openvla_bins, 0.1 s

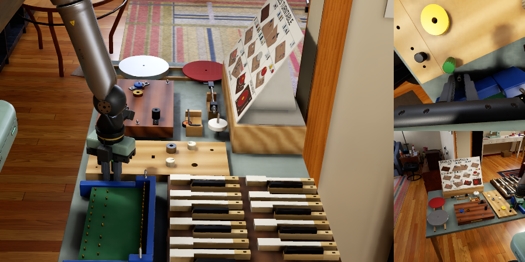R -213 120 1508, -5 86 51, 94 21 -26, 18. Base. Camera 1673, 5 -86 -51

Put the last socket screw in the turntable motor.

128 128 128 128 128 128 0 128 128 128
